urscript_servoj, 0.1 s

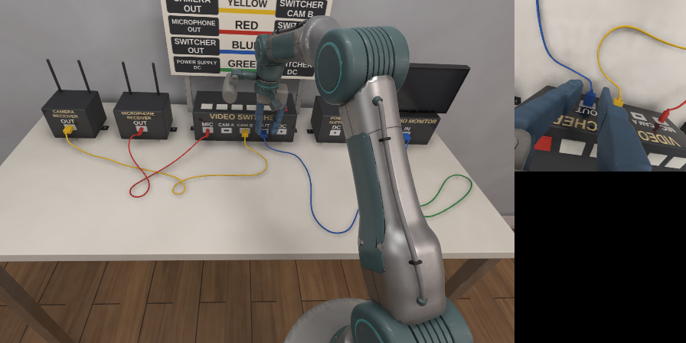R joints -35 39 74 3 64 14, 561 392 83, 0 6 -100, -35 93 5, 30. Torso joints 34. Base. Camera -204 184 637, 71 19 -68, 31 -95 5
servoj([-0.6183, 0.6894, 1.2964, 0.0533, 1.1200, 0.2370])
rq_move(171)
set_torso([0.034])
set_base([0.000, 0.000, 0.0000])

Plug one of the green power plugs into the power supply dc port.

servoj([-0.6155, 0.6616, 1.3309, 0.0539, 1.1138, 0.2336])
set_base([0.000, 0.000, -0.0002])
